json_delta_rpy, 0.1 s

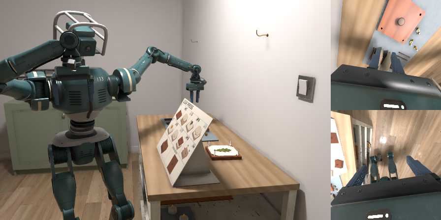R 397 -125 334, 0 0 -100, 0 -100 0, 110. L 15 731 176, 1 -1 -100, -16 -99 0, 30. Base. Camera 1360 -336 516, -83 51 -23, 53 85 0

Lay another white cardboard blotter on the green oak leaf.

{"left": {"position": {"x": -21.9, "y": 8.5, "z": 5.2}, "rotation": {"roll": 0.0, "pitch": -0.2, "yaw": -3.2}}}
